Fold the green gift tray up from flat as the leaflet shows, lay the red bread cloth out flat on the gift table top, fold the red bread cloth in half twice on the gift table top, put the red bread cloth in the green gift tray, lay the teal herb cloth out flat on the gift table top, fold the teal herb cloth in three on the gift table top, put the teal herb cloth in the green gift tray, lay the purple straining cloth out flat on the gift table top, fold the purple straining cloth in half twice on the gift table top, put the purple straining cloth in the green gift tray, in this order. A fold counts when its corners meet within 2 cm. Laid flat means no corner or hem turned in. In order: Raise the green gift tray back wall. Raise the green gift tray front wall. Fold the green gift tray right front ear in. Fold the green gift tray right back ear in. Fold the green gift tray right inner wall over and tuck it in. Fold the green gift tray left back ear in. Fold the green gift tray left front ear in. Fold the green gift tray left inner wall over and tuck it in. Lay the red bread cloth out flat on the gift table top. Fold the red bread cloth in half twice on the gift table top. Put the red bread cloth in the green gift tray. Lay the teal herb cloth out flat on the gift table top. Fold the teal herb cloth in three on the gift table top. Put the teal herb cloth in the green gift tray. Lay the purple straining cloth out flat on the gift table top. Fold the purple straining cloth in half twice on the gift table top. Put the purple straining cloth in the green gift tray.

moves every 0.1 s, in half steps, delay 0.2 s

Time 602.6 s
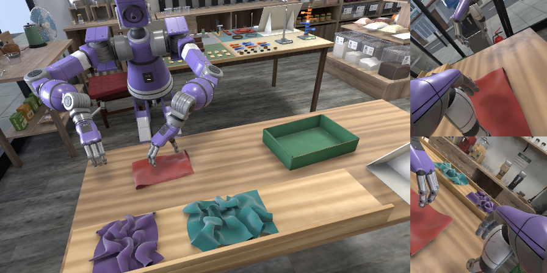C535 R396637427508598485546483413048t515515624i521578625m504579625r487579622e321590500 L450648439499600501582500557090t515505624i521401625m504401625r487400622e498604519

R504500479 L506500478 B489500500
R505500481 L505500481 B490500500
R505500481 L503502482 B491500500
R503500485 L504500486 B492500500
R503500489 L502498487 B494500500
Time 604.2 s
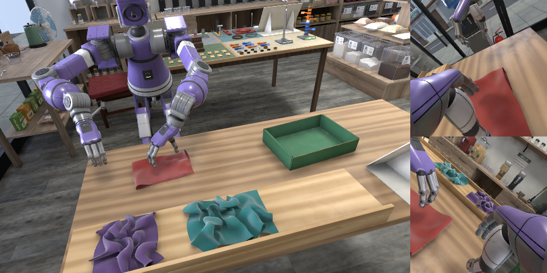C535 R396637427508598484546482413048t515515624i521578625m504579625r487579622e325590505 L450649439500600500582500557090t515505624i521401625m504401625r487400622e486600522

L497532499498500501500
L497540499
L499532498497500502500
L498528501
L500516500
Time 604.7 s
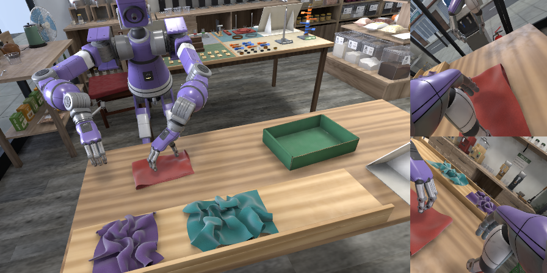C535 R396637427508598484546482413048t515515624i521578625m504579625r487579622e325591505 L449655439499600499582501557090t515505624i521401625m504401625r487400622e486604522

L500512500
L500510500
L500508500
L500508500
hold
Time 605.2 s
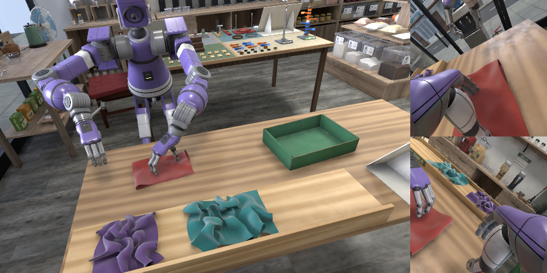C535 R396637427508598484546483413048t515515624i521578625m504579625r487579622e325591505 L449659439499600499582502557090t515505624i521401625m504401625r487400622e484606523

hold
hold
L497500506500488500500
L493500516500476500500
L493502520500472500500
L492500518500472500500
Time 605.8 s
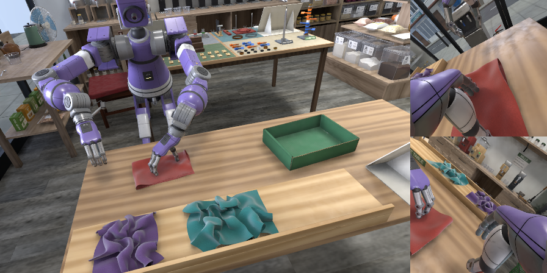C535 R396637427508598484546483413048t515515624i521578625m504579625r487579622e325591505 L449660439499600499581502558090t515505624i521401625m504401625r487400622e486607524

L492500518501472502500
L493500520501472502500
L491500521500472500500
L490500519500472500500
L492500518500472500500e517504513
